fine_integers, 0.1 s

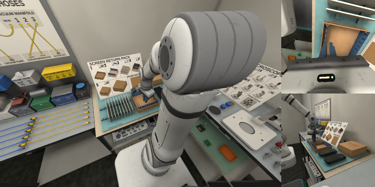R 374 -76 100, 0 0 -100, 97 26 0, 9. Base. Head -23 46. Camera -3 119 612, 64 -27 -72, -39 -92 0
37357,-7597,10020,19066,24914,-18,855,0,0,0,-3994,8094

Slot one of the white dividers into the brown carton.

38136,-6300,9984,16822,26485,-16,928,-1,0,0,-3994,8094
